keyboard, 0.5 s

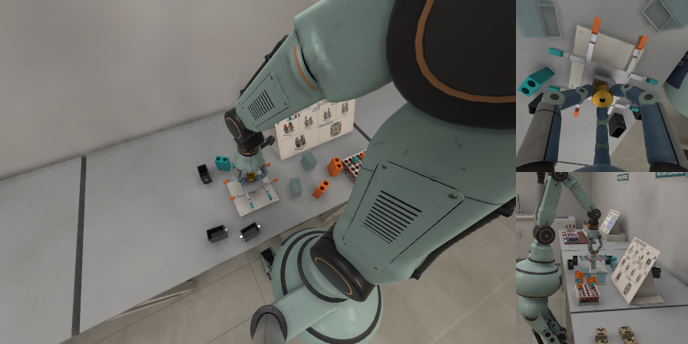R -26 526 288, 0 100 -1, 20 -1 -98, 30, tips 0 -22 147, 20 12 146, -20 12 146. Base. Camera 665, 0 87 50, 100 0 0

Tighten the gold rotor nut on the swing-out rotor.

> e58 l1 x19 thumb 0 16 -7 index -18 -10 -9 middle 18 -11 -9
